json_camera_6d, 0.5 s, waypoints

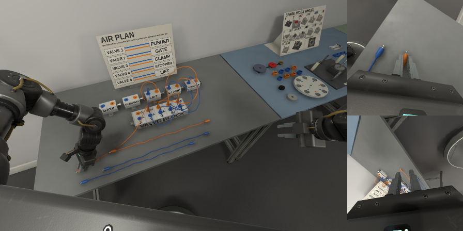R 399 57 578, -22 15 96, -7 98 -17, 22. L -430 244 729, -44 78 45, -63 -63 46, 11. Base. Camera 748, 0 -59 -81
{"right": {"position": [0.399, 0.057, 0.578], "rotation": [0.972, 0.101, 0.210, -0.066, 0.983, -0.169], "gripper": 0.022}, "left": {"position": [-0.430, 0.244, 0.729], "rotation": [-0.637, 0.078, -0.767, -0.630, -0.626, 0.460], "gripper": 0.011}, "base": [0.000, 0.000, 0.000]}

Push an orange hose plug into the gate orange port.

{"right": {"position": [0.399, 0.057, 0.578], "rotation": [0.972, 0.101, 0.210, -0.066, 0.983, -0.169], "gripper": 0.022}, "left": {"position": [-0.418, 0.154, 0.707], "rotation": [-0.711, 0.295, -0.639, -0.655, -0.609, 0.447], "gripper": 0.000}, "base": [0.000, 0.000, 0.000]}
